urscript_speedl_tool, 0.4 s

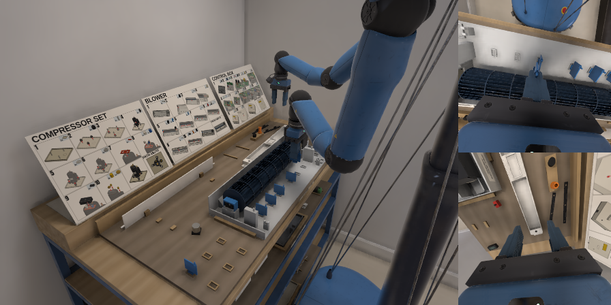R 257 463 1459, 0 100 -1, -79 0 62, 51. L 248 533 994, 0 100 0, -56 0 -83, 2. Base. Camera 666, -1 46 89, 100 2 0

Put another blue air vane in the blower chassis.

speedl(in_tool([0.000, 0.000, 0.000, 0.00, 0.00, 0.00]), a=5) # right
rq_move(117) # right
speedl(in_tool([-0.006, -0.109, 0.094, 0.00, 0.00, 0.00]), a=5) # left
rq_move(255) # left
set_base([0.000, 0.000, 0.000])
